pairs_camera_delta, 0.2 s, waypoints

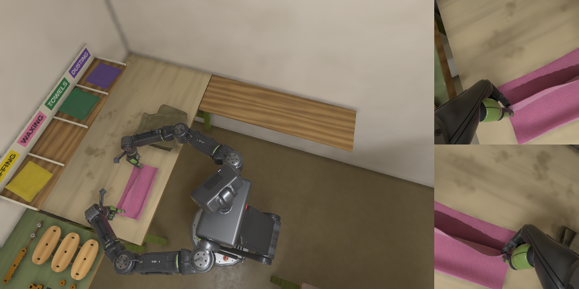R -462 135 1456, 48 69 54, -72 -3 69, 0, tips 9 41 124, 18 50 125, 7 45 62, -10 43 56, -22 42 51. L -530 370 1349, 63 28 73, 77 -11 -63, 0, tips 14 -39 126, 17 -54 126, 7 -45 63, -10 -43 56, -22 -42 51. Base. Camera 1429, 0 -41 -91

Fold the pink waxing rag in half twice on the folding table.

R: position x=+0 y=+0 z=+0 thumb thumb_x=+7 thumb_y=+12 thumb_z=-4 index index_x=+1 index_y=-10 index_z=-4 middle middle_x=+0 middle_y=+0 middle_z=+0 ring ring_x=-1 ring_y=+0 ring_z=+0 little little_x=+1 little_y=-1 little_z=+1 | L: position x=+0 y=+0 z=+0 thumb thumb_x=+3 thumb_y=-18 thumb_z=-6 index index_x=+2 index_y=+16 index_z=-6 middle middle_x=+0 middle_y=+0 middle_z=+0 ring ring_x=+0 ring_y=+0 ring_z=+0 little little_x=+0 little_y=+0 little_z=+0 | base forward=+0 left=+0 turn_left=+0.0
